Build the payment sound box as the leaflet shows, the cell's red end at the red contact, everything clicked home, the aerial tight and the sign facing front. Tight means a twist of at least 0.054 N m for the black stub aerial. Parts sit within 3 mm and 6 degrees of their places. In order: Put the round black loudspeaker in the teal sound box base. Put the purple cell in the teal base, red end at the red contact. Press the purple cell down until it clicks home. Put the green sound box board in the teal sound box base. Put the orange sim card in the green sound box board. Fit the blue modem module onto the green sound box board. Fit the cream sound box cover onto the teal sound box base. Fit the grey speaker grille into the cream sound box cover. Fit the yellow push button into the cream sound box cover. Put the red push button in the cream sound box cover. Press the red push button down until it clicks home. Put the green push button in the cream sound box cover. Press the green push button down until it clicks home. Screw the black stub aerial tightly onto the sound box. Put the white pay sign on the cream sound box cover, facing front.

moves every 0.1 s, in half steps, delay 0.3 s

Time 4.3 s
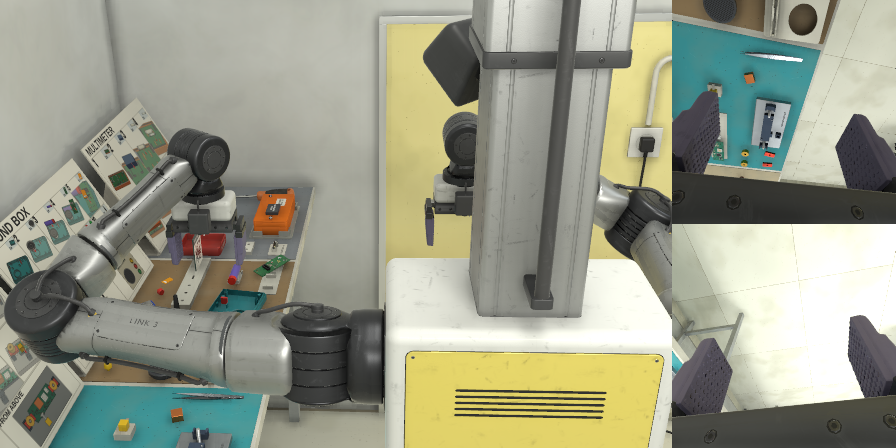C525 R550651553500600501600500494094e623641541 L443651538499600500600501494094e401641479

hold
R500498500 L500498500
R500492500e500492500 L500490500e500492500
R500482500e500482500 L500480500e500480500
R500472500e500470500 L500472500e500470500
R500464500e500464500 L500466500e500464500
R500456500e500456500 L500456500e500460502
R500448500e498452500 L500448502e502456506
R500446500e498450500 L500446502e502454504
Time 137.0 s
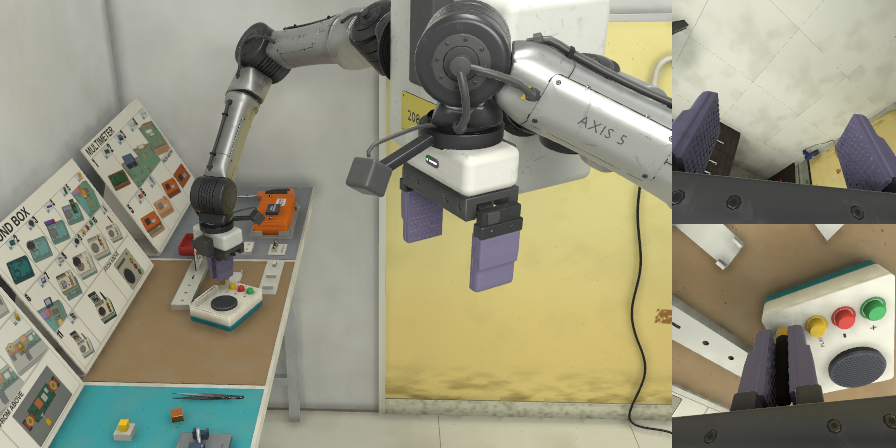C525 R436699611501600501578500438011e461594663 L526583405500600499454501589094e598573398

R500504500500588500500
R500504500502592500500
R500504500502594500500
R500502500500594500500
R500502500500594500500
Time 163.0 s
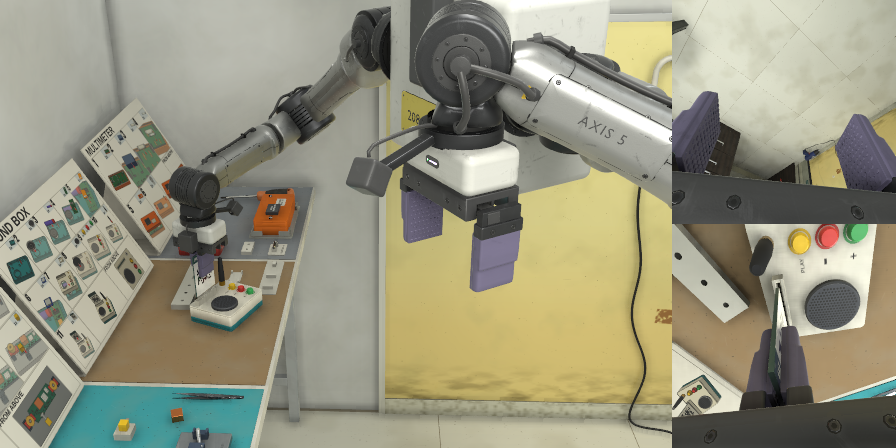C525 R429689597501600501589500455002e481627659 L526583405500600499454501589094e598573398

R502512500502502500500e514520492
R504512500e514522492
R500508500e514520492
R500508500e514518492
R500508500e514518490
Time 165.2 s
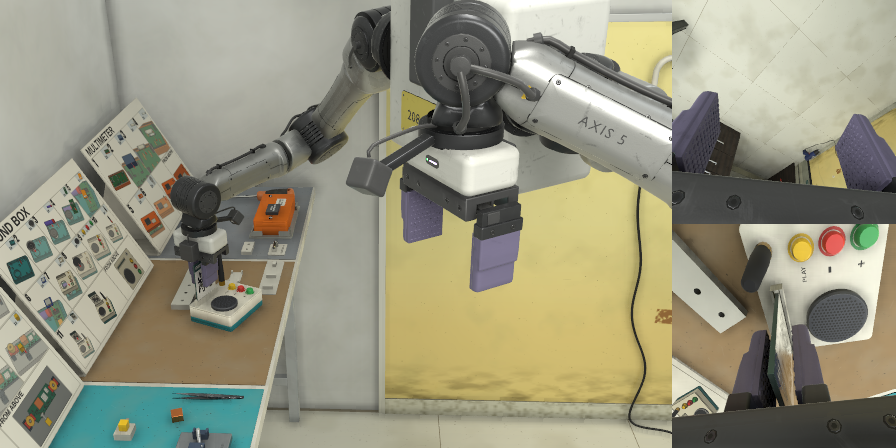C525 R430694597501600502589500454013e487637654 L526583405500600499454501589094e598573398

hold
R502482498e506506498
R502458500e510510498
R502432500e504498504
R500416502500500500506e490482514
R506414488500492500500e480478510
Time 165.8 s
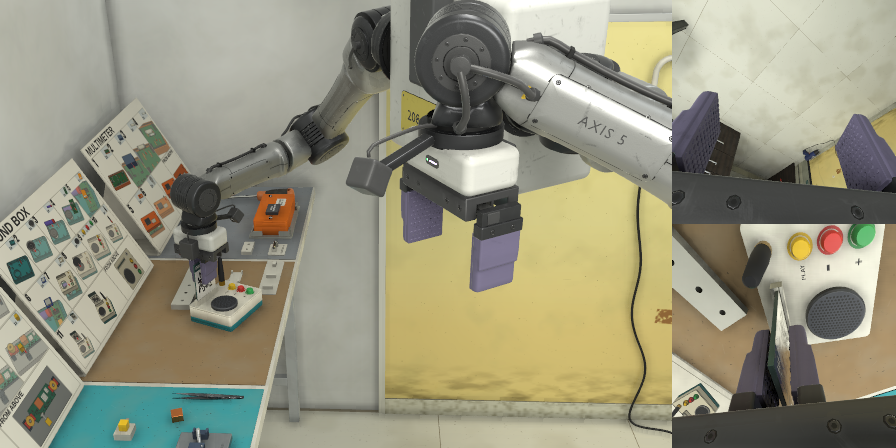C525 R430688597501600502589500454012e488638654 L526583405500600499454501589094e598573398

R517428464500482500509e474488498
R527450442500472500500
R535474429500464500509
R539486425500462500500
R541490421498462498504
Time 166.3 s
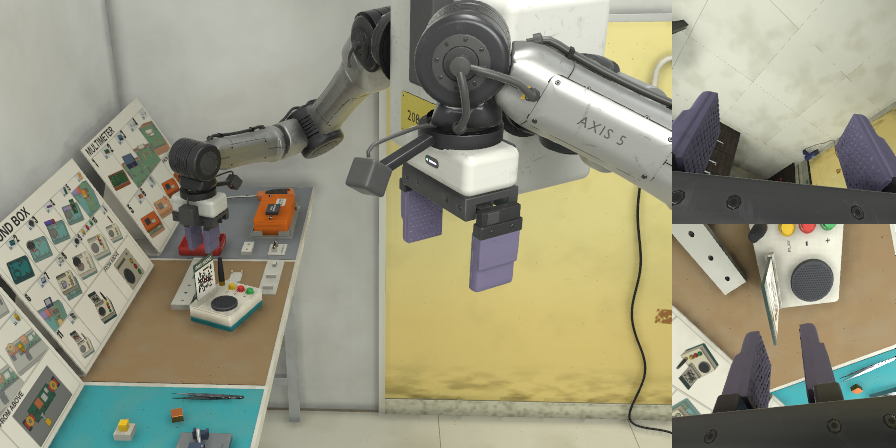C525 R433671591500600502593501464027e484635654 L526583405500600499454501589094e598573398

R535490429498466498500
R525494446500472500500
R515496468500482500500
hold
hold
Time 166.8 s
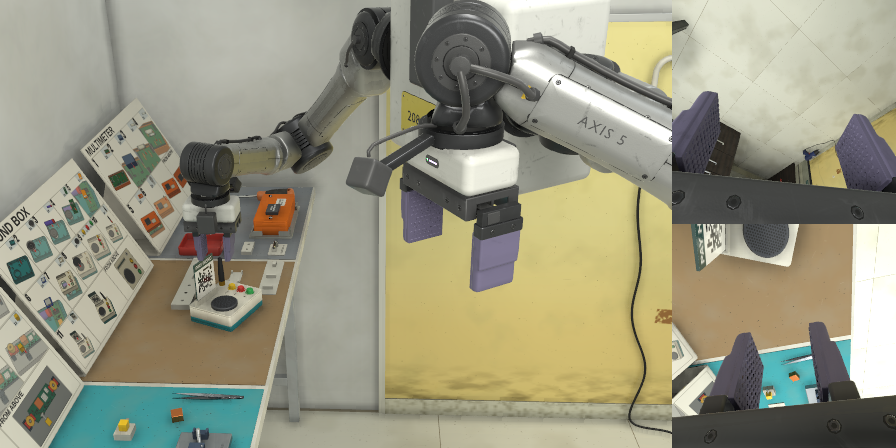C525 R442668573500600501600500494040e478640644 L526583405500600499454501589094e598573398

hold
hold
hold
hold
hold
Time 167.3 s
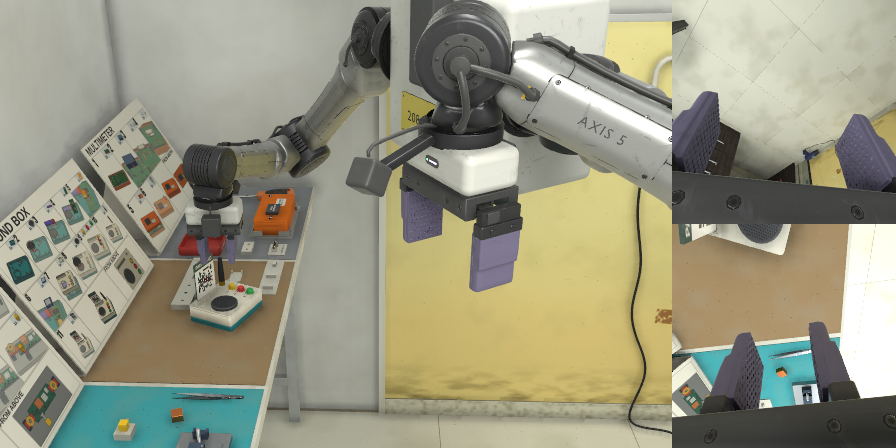C525 R443668572500600501600500498040e478640643 L526583405500600499454501589094e598573398

hold
hold
hold
hold
hold
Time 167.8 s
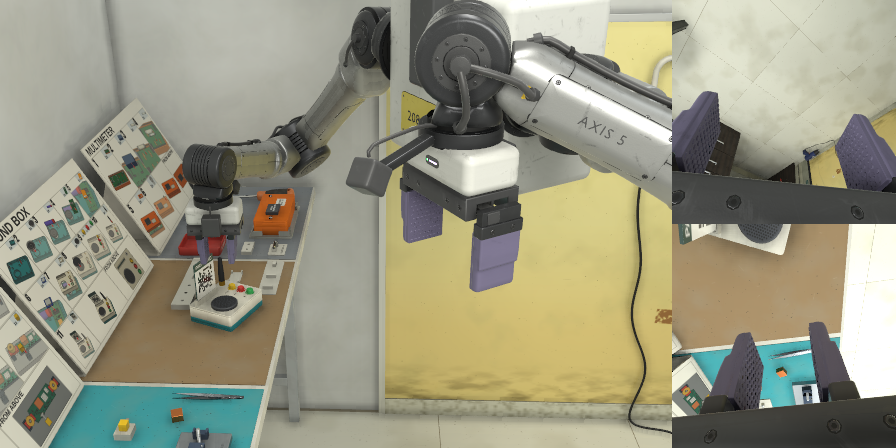C525 R442668572500600501600500498040e478640643 L526583405500600499454501589094e598573398

done
